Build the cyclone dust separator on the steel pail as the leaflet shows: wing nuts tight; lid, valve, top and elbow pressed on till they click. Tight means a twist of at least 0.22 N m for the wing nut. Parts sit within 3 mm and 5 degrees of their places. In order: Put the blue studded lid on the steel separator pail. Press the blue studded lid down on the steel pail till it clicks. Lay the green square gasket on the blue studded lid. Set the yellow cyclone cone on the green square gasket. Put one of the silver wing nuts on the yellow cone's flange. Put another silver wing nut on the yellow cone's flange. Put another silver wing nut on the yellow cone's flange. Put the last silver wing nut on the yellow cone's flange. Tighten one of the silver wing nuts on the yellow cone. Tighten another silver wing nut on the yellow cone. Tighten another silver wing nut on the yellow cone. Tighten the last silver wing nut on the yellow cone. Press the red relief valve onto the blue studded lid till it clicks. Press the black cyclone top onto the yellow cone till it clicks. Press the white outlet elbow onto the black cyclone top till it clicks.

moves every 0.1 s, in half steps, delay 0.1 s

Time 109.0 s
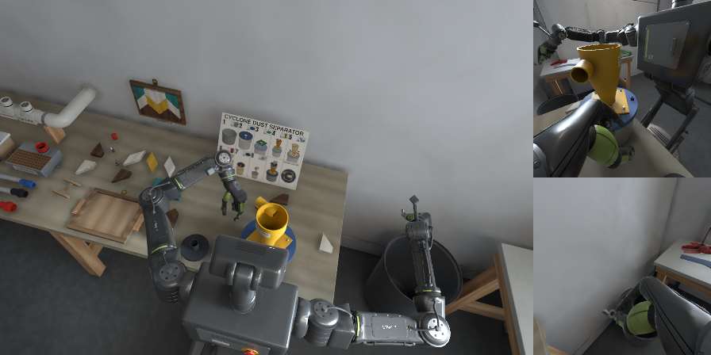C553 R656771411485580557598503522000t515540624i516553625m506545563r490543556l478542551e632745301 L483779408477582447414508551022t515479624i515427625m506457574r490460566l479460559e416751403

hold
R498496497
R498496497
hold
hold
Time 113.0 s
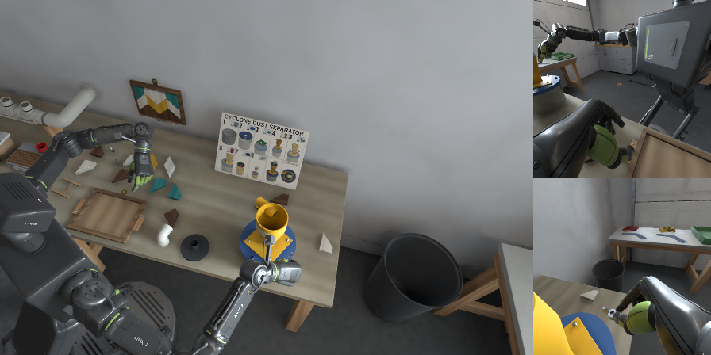C553 R535770359513581558597503474000t516540624i517553625m506545563r490543556l478542551e464744275 L380779439455582464448509585022t515479624i515427625m506457574r490460566l479460559e321751465

B491539482
B493534484
B494528487
B495521490
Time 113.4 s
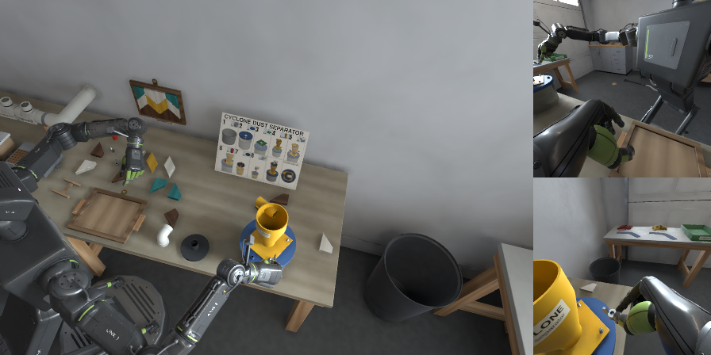C553 R521770358516581557595503469000t516540624i517553625m506545563r490543556l478542551e445744277 L371779446453582467453509588022t515479624i515427625m506457574r490460566l479460559e312751475

B496515493
B498509496
hold
hold
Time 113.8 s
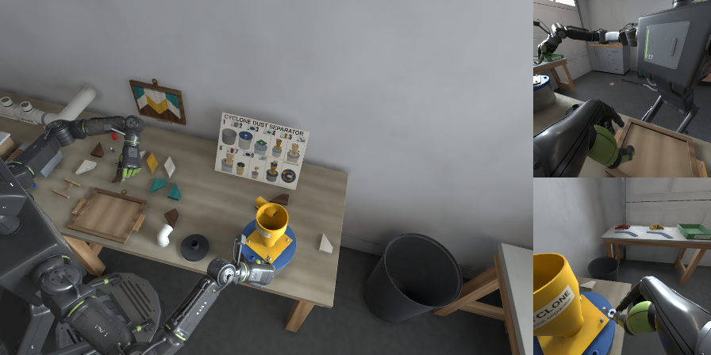C553 R516770357517581557594503467000t516540624i517553625m506545563r490543556l478542551e437744278 L368779448453582467454509588022t515479624i515427625m506457574r490460566l479460559e309751479

hold
hold
hold
hold
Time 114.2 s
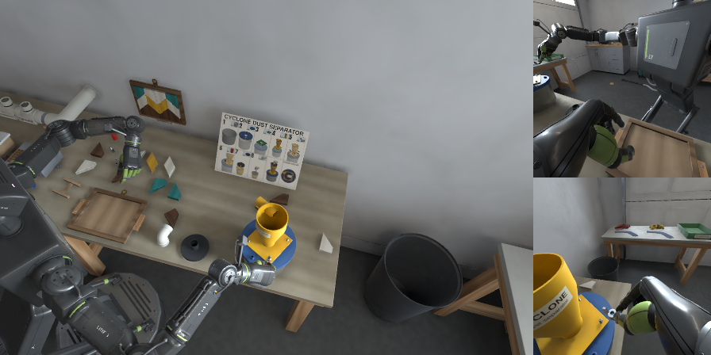C553 R517770357517581557594503467000t516540624i517553625m506545563r490543556l478542551e437744278 L368779448452582468454508588022t515479624i515427625m506457574r490460566l479460559e309751479

hold
hold
R507508509
R518518519
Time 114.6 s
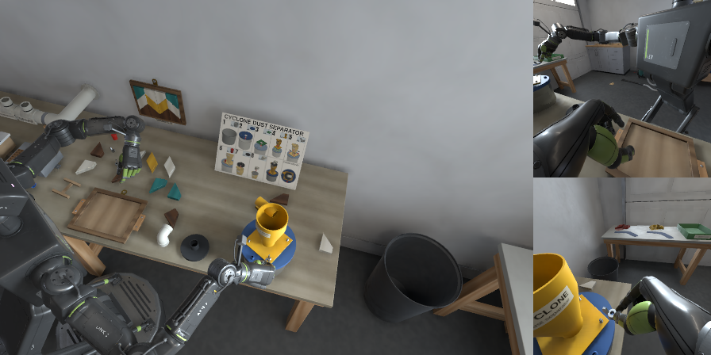C553 R517770357517581557594503467000t516540624i517553625m506545563r490543556l478542551e437744278 L368779448453582468454508588022t515479624i515427625m506457574r490460566l479460559e308751479

R525528529500498500500
R530530532t502519492
R525526529
R515516519
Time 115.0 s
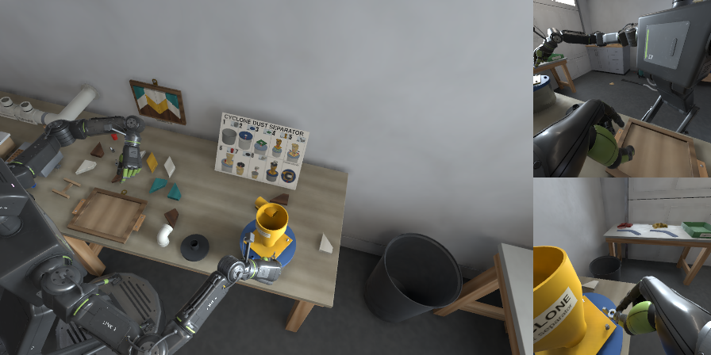C553 R523777363516581557595503468000t516540624i517553625m506545563r490543556l478542551e440748284 L368779448452582468454508588022t515479624i515427625m506457574r490460566l479460559e309751479

R506506508
R501500502
hold
hold
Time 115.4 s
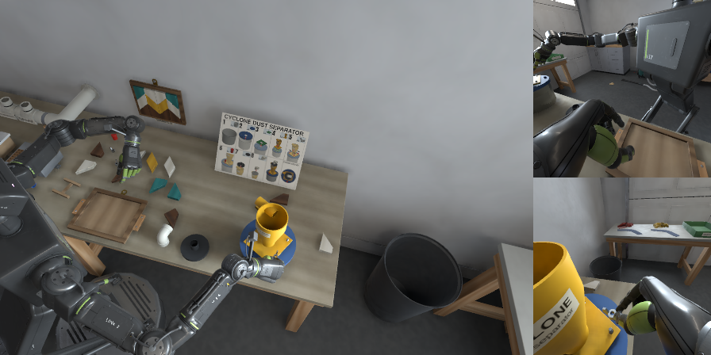C553 R525778365516581557595503468000t516540624i517553625m506545563r490543556l478542551e442749288 L368779448453582468454508588022t515479624i515427625m506457574r490460566l479460559e308751479

hold
R484504505497500492500
R471512508496500485500
R471518508497500487500
R481516505499500493500
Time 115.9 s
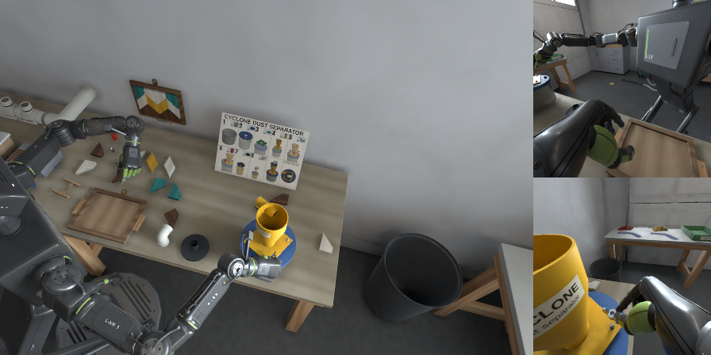C553 R522780366521581556595498468000t516540624i517553625m506545563r490543556l478542551e441750286 L368779448452582468454508588022t515479624i515427625m506457574r490460566l479460559e308751479

R490512503499500496500
hold
hold
R497498500
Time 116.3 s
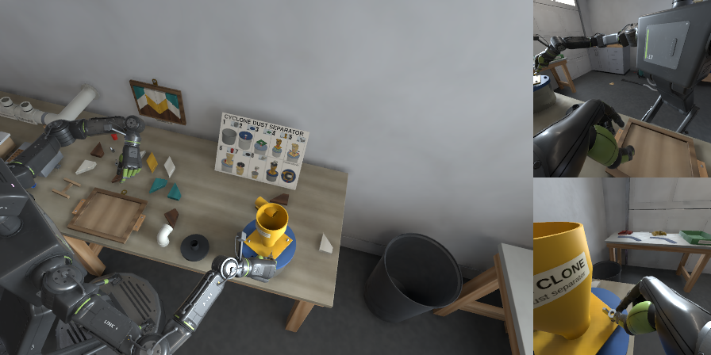C553 R520783367524580555595494468000t516540624i517553625m506545563r490543556l478542551e440750285 L368779448452582468454508588022t515479624i515427625m506457574r490460566l479460559e308751479

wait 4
R496500501
R496502501
R497502500
R497502500
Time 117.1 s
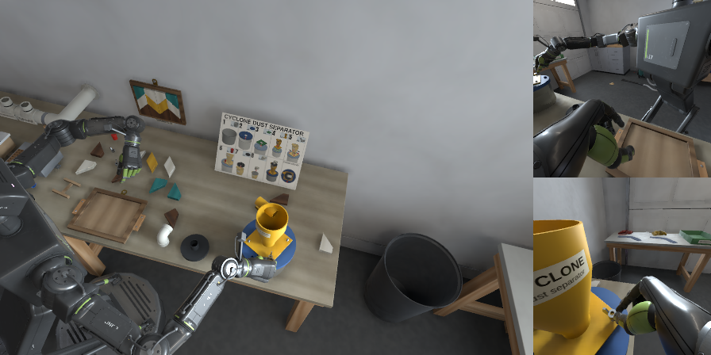C553 R520784367524580555595494468000t516540624i517553625m506545563r490543556l478542551e440750284 L368779448453582468454508588022t515479624i515427625m506457574r490460566l479460559e308751479

R497502500
R497502500
R497500500
R497500500
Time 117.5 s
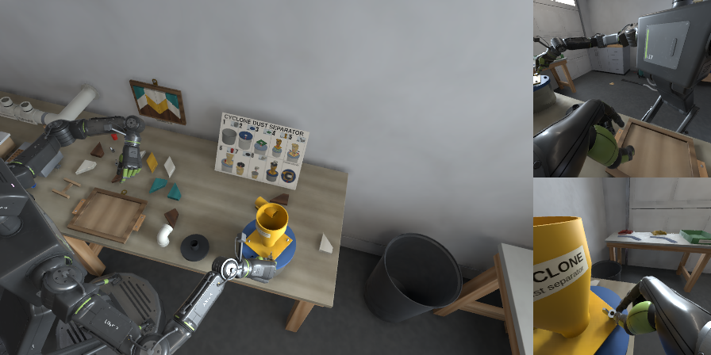C553 R520785367524580555595494468000t516540624i517553625m506545563r490543556l478542551e440751284 L368779448453582468454508588022t515479624i515427625m506457574r490460566l479460559e308751479

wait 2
Rt502514495i502484493
Rt501505498i501494498
Rt500499500i500501500
Rt500497500i500503500
Rt500495500i500505500
Rt500483500i499518500m500499505r500498504l501498504
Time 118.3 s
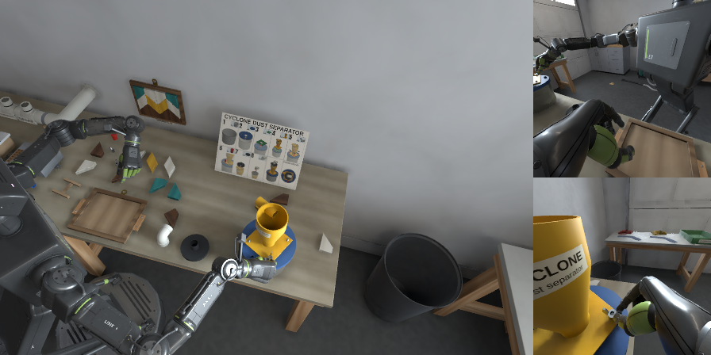C553 R520785367524580555595494468000t516538624i516555625m506545563r490543556l478542551e440751284 L368779448453582468454508588022t515479624i515427625m506457574r490460566l479460559e309751479

Ri499517500m500499504r500499503l500499503
Ri499511500m500499507r500498506l501498506
Rt499496500m500500506r500499504l500499503
Rm500500506r500500504l500500503
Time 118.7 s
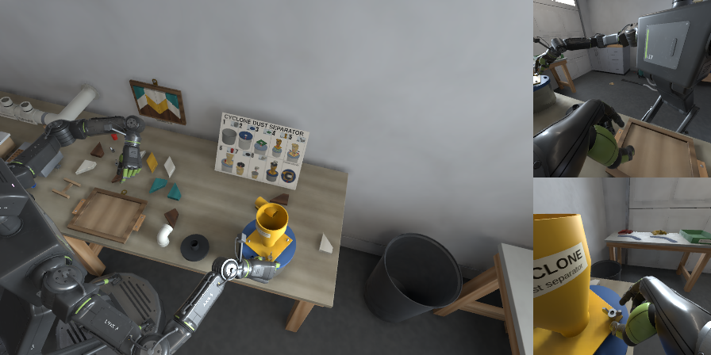C553 R520786367524580555595494468021t516522624i515572625m506544568r490542560l478540555e440751284 L368779448452582468454508588022t515479624i515427625m506457574r490460566l479460559e308751479

Rm500500502r500500502l500500502
Rm500500502r500500502
R497494500r500500502l501500501
R496484498r500500502l501500501
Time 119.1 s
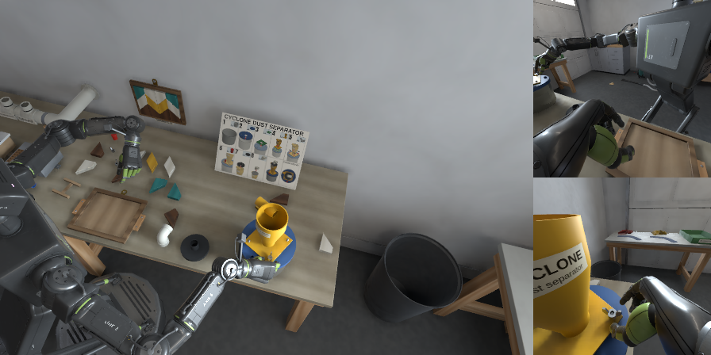C553 R520786367524580555595494468022t515521624i515572626m506543573r490541564l478539558e440751284 L368779448453582468454508588022t515479624i515427625m506457574r490460566l479460559e308751479

R493472495r500499501
R494470492r500499501
R495474494
R496482498
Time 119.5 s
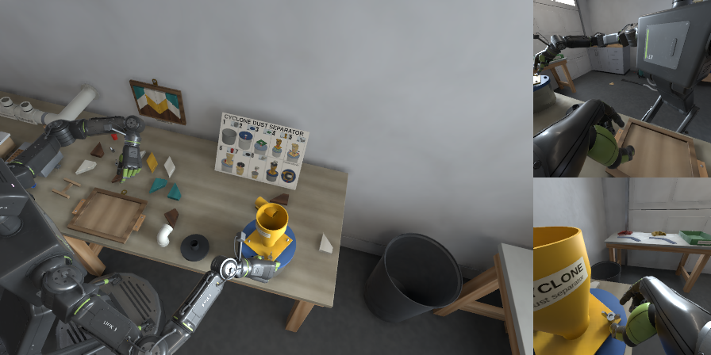C553 R520781365524580555595494468022t515521624i515572626m506543574r490540566l479539559e440750284 L368779448453582468454508588022t515479624i515427625m506457574r490460566l479460559e308751479

R497490500
hold
R497496500
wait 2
L487506513500492500500
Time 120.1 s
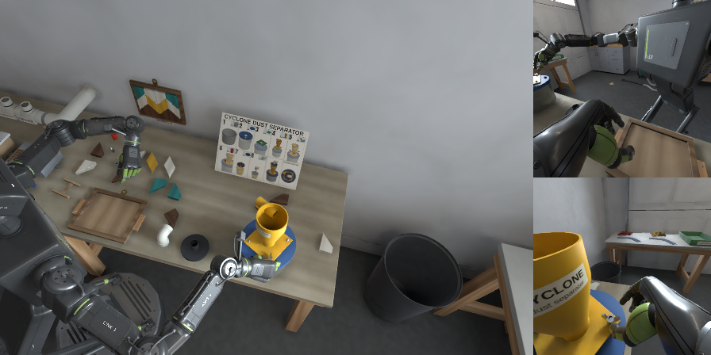C553 R520779365524580555595494468022t515521624i515572626m506543574r490540566l479539559e440749283 L368779448452582468454508588022t515479624i515427625m506457574r490460566l479460559e308751479

L479516529500482500500t500499500i500499501
L469524545501472502500t500494499i500504500
L462530552501466502500t500499500i500502500
L461532557501464502500t500495499i500505499
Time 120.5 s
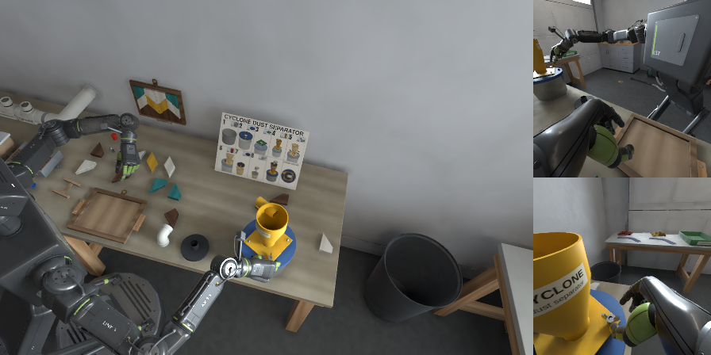C553 R520780365524580555595494468022t515521624i515572626m506543574r490540566l479539559e440749283 L364783454457582461441507580018t515476624i515429625m506457574r490460566l479460559e301752480

L459534558501464502500t500501500i500501500
L459534558501462502500
L461534557501464502500i500499500e438500493
L461534557501464502500t500496500i500504500m500500499r500500499e447494494
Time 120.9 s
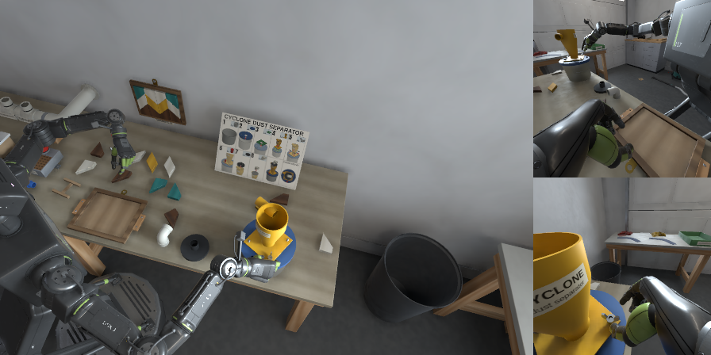C553 R519779365524580555595494468022t515521624i515572626m506543574r490540566l479539559e440749283 L356790467468581451421506561018t515476624i515430625m506457574r490460566l479460559e286754479

L461532557501464502500t500501500i500499500m500500501r499500500e450498491
L459534555500462503500t500495499i500505499m500500499r500500499
L459534555500462503500t500501500i499500500m500500501r500500501
L459532555502462503500
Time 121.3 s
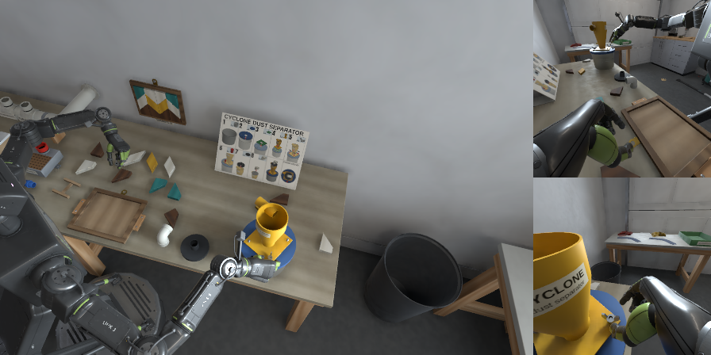C553 R519779365524580555595494468022t515521624i515572626m506543574r490540566l479539559e440749283 L349798478481581444407505537014t515473624i515433625m506457574r490460565l479460559e275754477

L459532555502464503500i500498501
L461532554501464502500t500496500i501504500m500500499r500500499
L462534555501464502500t500501500i500501500m500499500r500499500
L459532555501462502500t500500501
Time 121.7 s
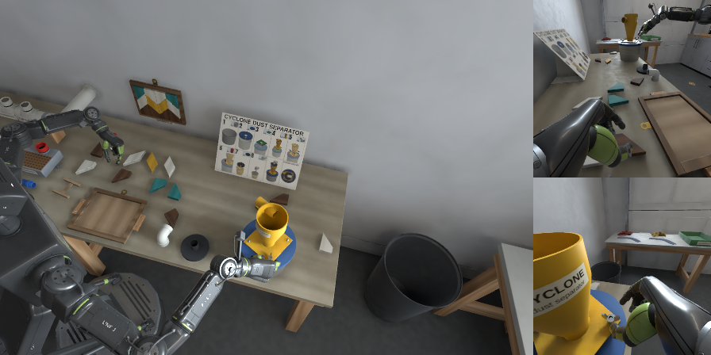C553 R519779365524580555595494468022t515521624i515572626m506543574r490540566l479539559e440749283 L341805490496581441401502510013t515473624i516433625m506457574r490460566l479460559e266754474

L461532554501462502500m500500501
L462532552502464503500
L464530548502466503500
L473522537501474502500
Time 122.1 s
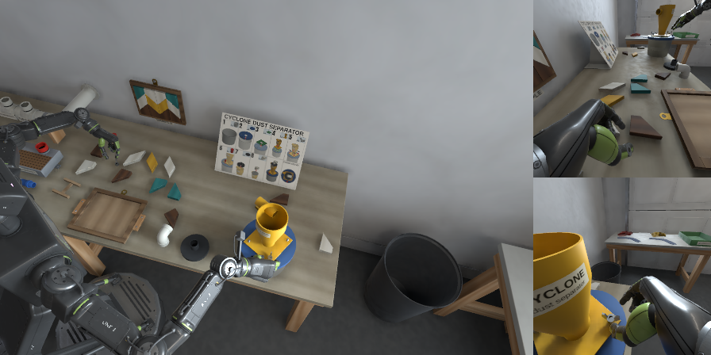C553 R519779365524580555595494468022t515521624i515572626m506543574r490540566l479539559e440749283 L334813502510582443401500483015t515474625i515432625m507457575r490459566l479460559e260755472

L480514523501484502500
L490506510503492500500r500501500
L495502504502496499500
hold
